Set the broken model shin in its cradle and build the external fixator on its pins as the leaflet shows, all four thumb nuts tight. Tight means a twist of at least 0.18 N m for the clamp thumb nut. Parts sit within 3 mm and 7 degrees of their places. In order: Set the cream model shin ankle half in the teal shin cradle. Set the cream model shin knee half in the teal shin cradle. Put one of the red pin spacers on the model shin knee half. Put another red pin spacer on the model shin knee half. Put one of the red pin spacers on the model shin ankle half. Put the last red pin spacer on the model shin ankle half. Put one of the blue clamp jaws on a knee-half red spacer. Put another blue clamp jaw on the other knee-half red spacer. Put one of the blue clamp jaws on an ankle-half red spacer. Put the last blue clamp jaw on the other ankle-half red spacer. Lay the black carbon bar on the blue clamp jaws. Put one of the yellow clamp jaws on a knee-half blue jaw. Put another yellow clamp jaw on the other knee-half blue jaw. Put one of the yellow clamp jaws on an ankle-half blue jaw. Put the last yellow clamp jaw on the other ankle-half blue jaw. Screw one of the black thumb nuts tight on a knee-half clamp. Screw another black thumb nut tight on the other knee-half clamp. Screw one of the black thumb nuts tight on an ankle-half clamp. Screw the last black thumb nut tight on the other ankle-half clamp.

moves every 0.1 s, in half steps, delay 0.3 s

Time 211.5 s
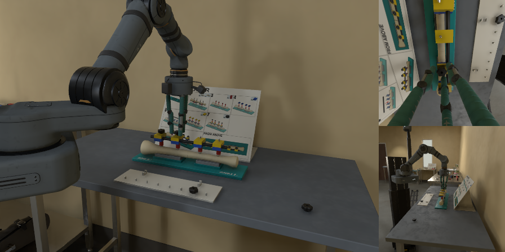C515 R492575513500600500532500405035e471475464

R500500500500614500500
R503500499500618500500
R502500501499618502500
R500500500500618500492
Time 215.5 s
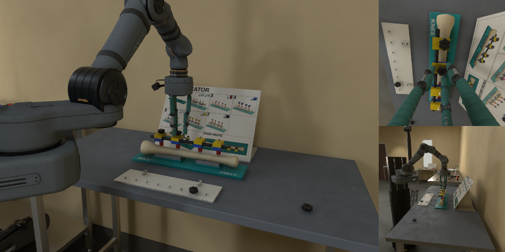C515 R492575513500600500439500579035e470474466

R500500500498382499500
R500500500498382499500
R500500500500382500500
R500500500500382500500
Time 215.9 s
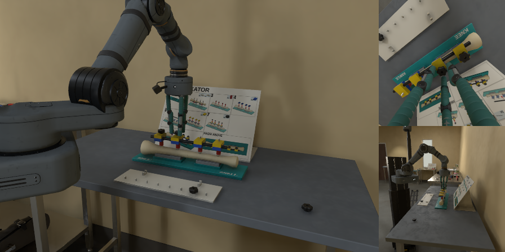C515 R492575513500600501400500502035e470475465

R500500500500382500500
R500500500500384500500
R500500500500382500500
R500500500500390500500
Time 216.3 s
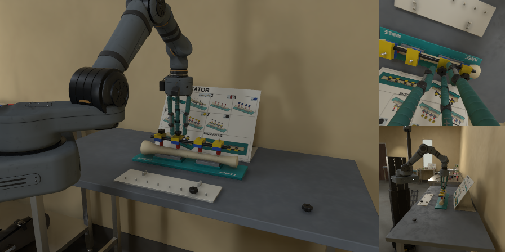C515 R492575513500600500436500423035e471475465

R500500500500406500500
R500500500500442500500
hold
hold
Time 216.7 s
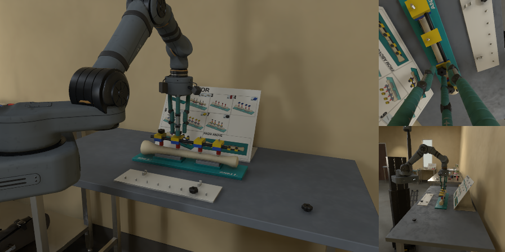C515 R492575513500600500515500401035e471476464

hold
R500500500500542500483
R500500500500584500500
R499500502500604500500
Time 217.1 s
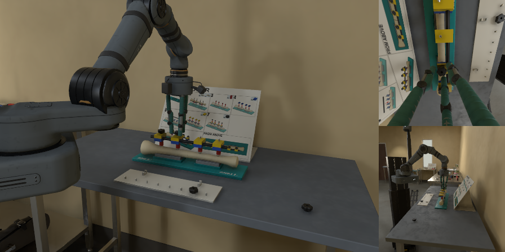C515 R492575513500600500531500405035e471476464

R499500502500614500500
R500500500500618500500
R500502500500620500500
R500502500499620502500e503502499
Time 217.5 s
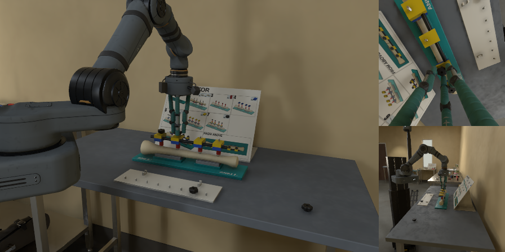C515 R492575513500600500470500404027e471475465

R500502500499618502490
R500500500500618500500
R500500500500618500500
R500500500500618500500
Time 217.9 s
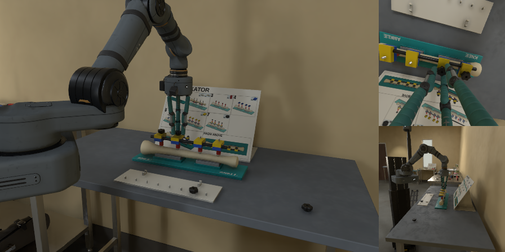C515 R492575513500600500406500465025e471475465

R500500500500618500500
R500500500502618501500
R500500500502618501500
R500500500500620500500
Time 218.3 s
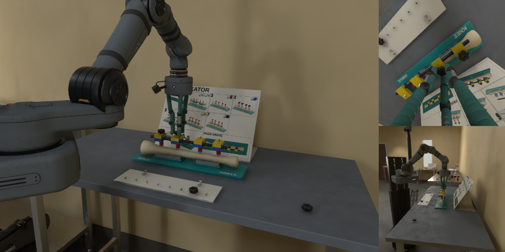C515 R492575513500600500414500550025e470474466

R500502500500620500500
R501500498500618500500
R501500498500616500500
R500500500500618500500
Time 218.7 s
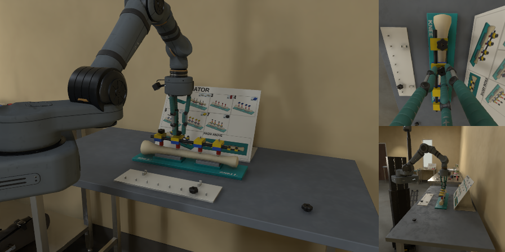C515 R492575513500600500486500599025e469473467

R500500500500620500500
R500500500500618500500
R502500501500618500500
R502500501500616500500e500500500
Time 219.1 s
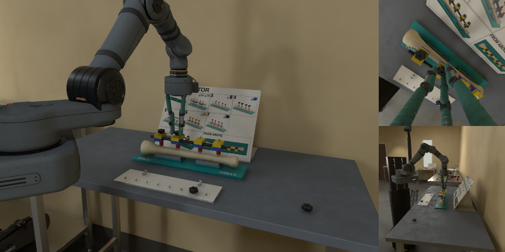C515 R492575513500600500569500573025e468472468

R500500500500612500500
R501500498502592501500
R500500500500560500514
R502500501500512500510
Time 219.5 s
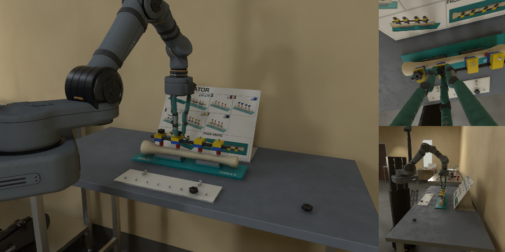C515 R492575513500600500600500493025e468472468

R503500499500464500500
R501500498500422500500
R498500499500394500500
R497500501500384500500
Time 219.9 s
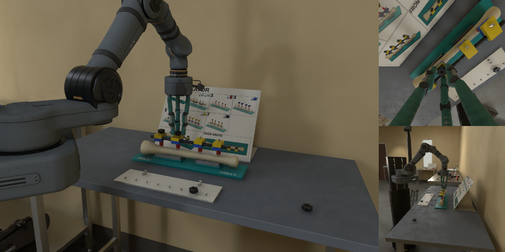C515 R492575513500600500594500465035e467472468

R500500500500382500500
R502500501500380500500
R500500500500382500500
R500500500500384500500
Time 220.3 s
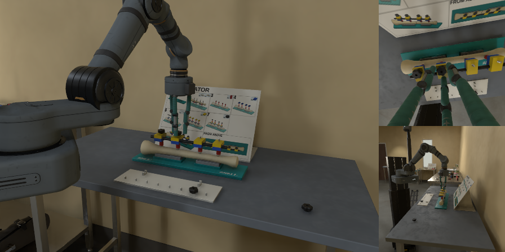C515 R492575513500600500591500541035e468472467

R500500500500382500500
R500500500500380500500
R500500500500382500500
R500500500500382500500
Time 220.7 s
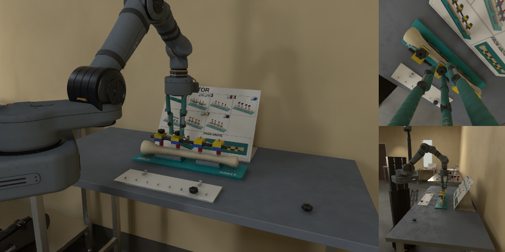C515 R492575513500600500524500597035e469473467

R500500500500382500500
R500502500500382500500
R500502500500382500500
R500500500500382500500
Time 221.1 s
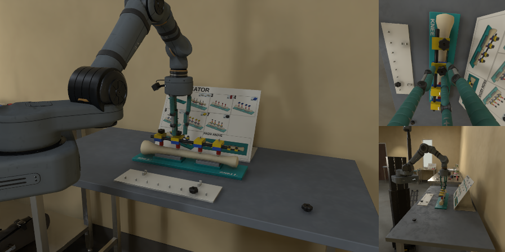C515 R492575513500600500440500580035e470474466

R500498500500382500500
R500500500498382499500
R500500500498382499500
R500500500500382500500
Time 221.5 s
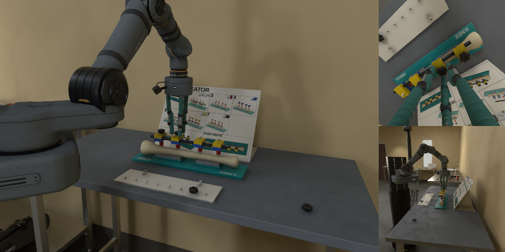C515 R492575513500600501400500502035e470474465

R500500500500382500500
R500500500500382500500
R500500500500384500500
R500500500500390500500
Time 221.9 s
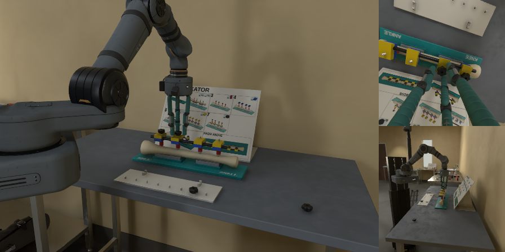C515 R492575513500600501435500424035e471475464

R500500500500406500500
R500500500500442500500
hold
hold
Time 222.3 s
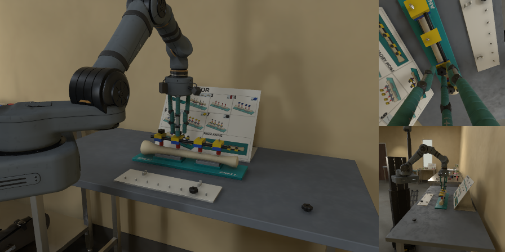C515 R492575513500600500522501402035e471476464

hold
R500500500500542500483
R500500500500584500500
R500500500500606500500
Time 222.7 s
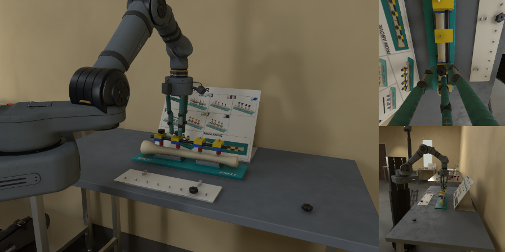C515 R492575513500600500531501405035e471476464

R500500500500614500500
R500500500500616500500
R500500500499618502500e502502501
R500500500499618502500
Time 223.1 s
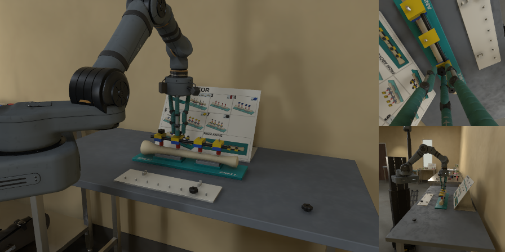C515 R492575513500600501469501405026e471475465

R500500500500618500500
R500500500500618500500
R500500500500618500500
R500500500500618500500
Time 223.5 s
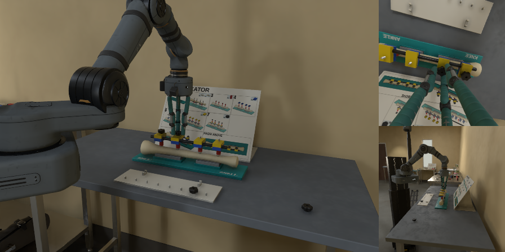C515 R492576513500600500407500464025e470475465

R500500500500618500500
R500500500500618500500
R500500500500620500500
R500500500502618501500
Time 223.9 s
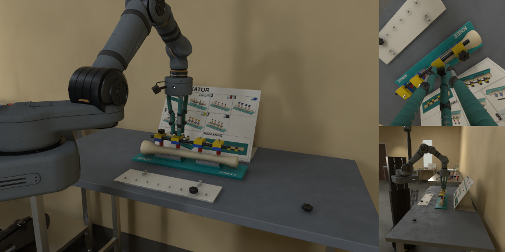C515 R492576513500600500414500550025e470474466

R501500498502616501500
R502500501499620502500
R502500501499618502500
R500500500500618500500e499498497
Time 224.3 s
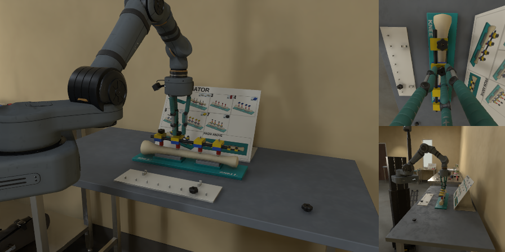C515 R492576513500600500485500599025e469473466

R501500498500618500500
R501500498500618500500
R500500500500618500500
R500500500500618500500
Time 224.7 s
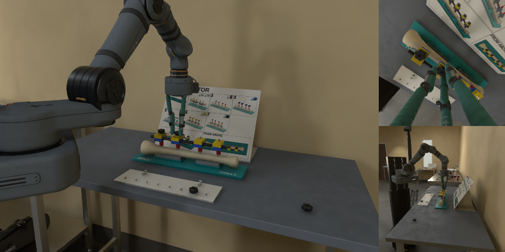C515 R492576513500600500568500573025e469473467

R500500500500614500500
R500500500500592500500
R500500500500558500514
R500500500500510500510
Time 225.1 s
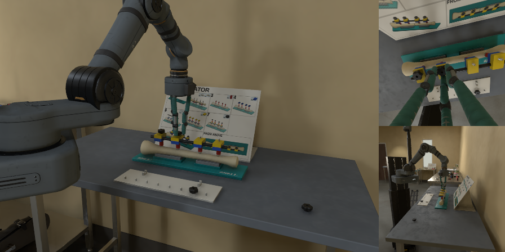C515 R492576513500600501600500493025e467472468

R500500500500464500500
R500500500500422500500
R500500500500394500500
R500500500500384500500
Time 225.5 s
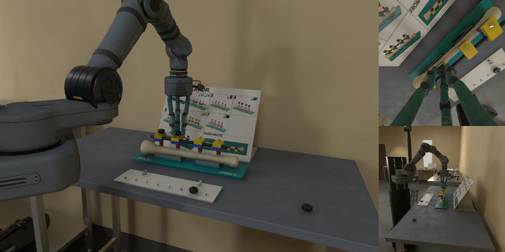C515 R492576513500600501594500466025e467472468

R500500500500382500500
R500500500500382500500
R500500500500382500500
R500500500500382500500
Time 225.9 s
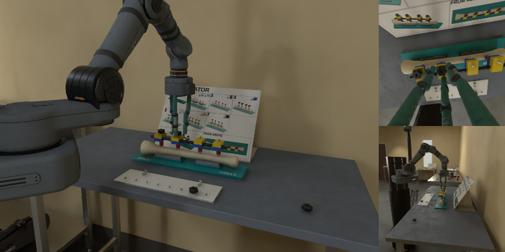C515 R492576513500600500591500542035e468472468

R500500500500382500500
R500500500500380500500
R500500500500382500500
R500500500500382500500
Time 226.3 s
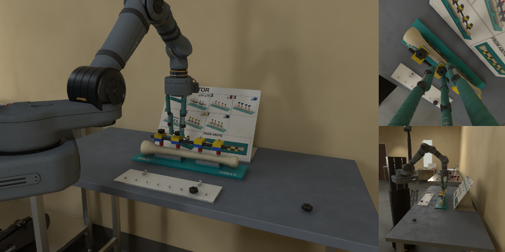C515 R492576513500600500524500597035e469473467

R503500499500382500500
R500500500500380500500
R500500500500382500500
R500500500500382500500
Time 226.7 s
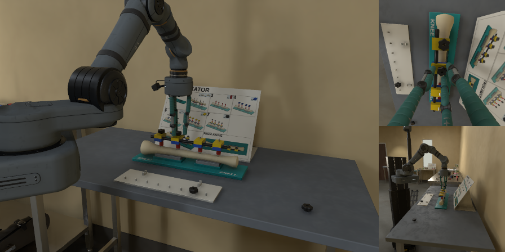C515 R492576513500600500439500580035e470474466

R502500501500382500500
R500500500500382500500
R500500500498382499500
R500500500498382499500
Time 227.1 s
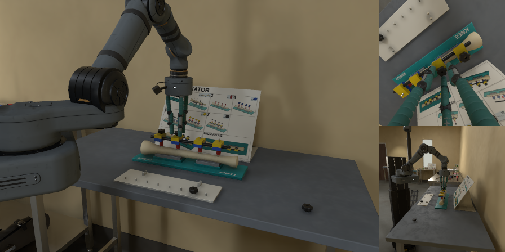C515 R492576513500600501400500502035e470475465

R500500500500382500500
R500502500500382500500
R500500500500384500500
R500500500500390500500
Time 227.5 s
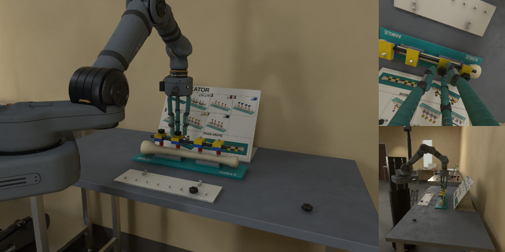C515 R492576513500600500436500423035e471475465

R500500500500404500500
R500500500500442500500
R500500500
hold
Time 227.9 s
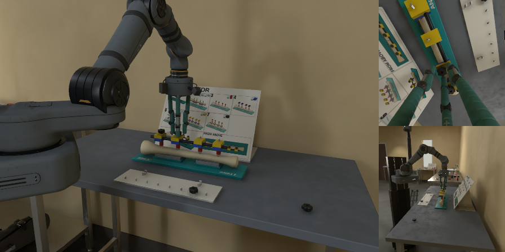C515 R492576513500600500515500401035e471476464

hold
R500500500500522500479
R500500500500548500500
R500500500500574500500
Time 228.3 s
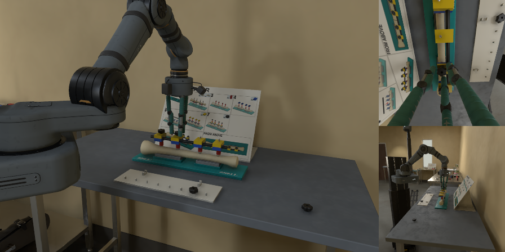C515 R492576513500600500531500405035e471476464

R500500500500592500500
R501498498500600500500e501502498
R501498498500602500500
R501498498500602500500
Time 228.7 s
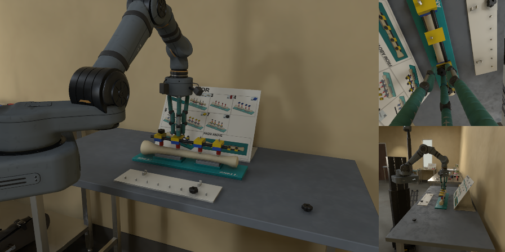C515 R492576513500600500489500401026e471475465

R500498500500602500500
R500500500500602500500
R500500500499602502500
R500498500500602500500
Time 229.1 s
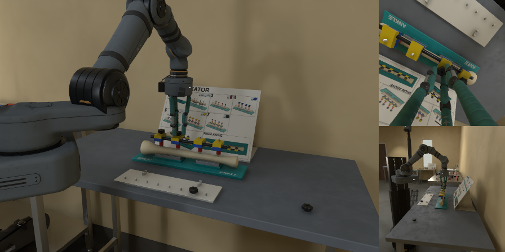C515 R492576513500600500423500436025e471475465

R500498500500602500500
R500498500500602500500
R500498500500602500500
R500498500500602500500
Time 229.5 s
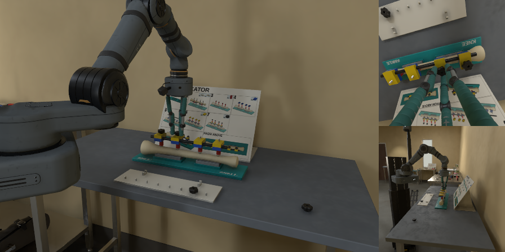C515 R492576513500600500400500508025e470475465

R501498498502602501500
R501498498500602500500
R500498500500602500500
R500498500500602500500
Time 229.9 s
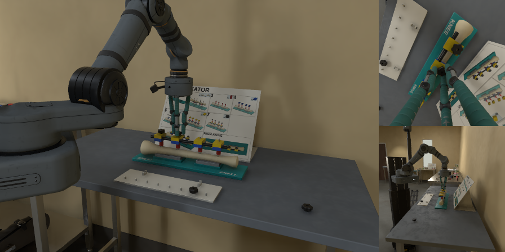C515 R492576513500600500442500581025e470474466

R500498500500604500500
R500498500500602500500
R500498500500602500500e501498496
R500498500500600500500
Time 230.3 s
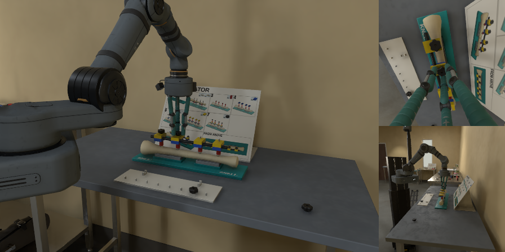C515 R492576513500600500506500600025e469473467

R501500498502600501500
R500500500500604500500
R500500500500600500500
R502500501500576500500
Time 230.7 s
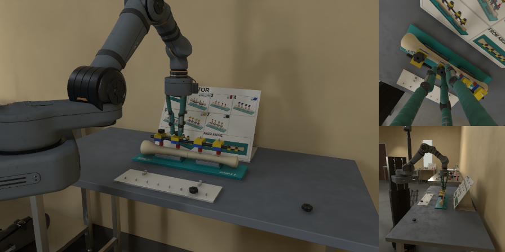C515 R492576513500600500573500568025e469473467

R502500501500550500500
R502500501500526500500
hold
hold
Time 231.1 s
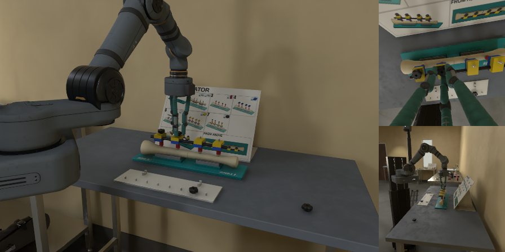C515 R492576513500600500599500512025e468472468

R500500500500502500517
hold
hold
R500500500
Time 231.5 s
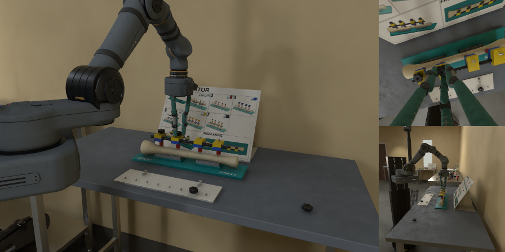C515 R492576513500600500600500506026e468472468

hold
hold
R500496500
R500482500
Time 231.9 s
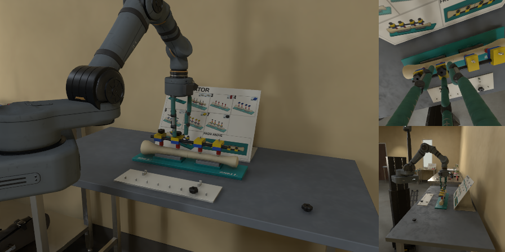C515 R492576513500600500600500505042e468472468

R501470498
R510474491
R524484479500496500500
R550492456500484500500
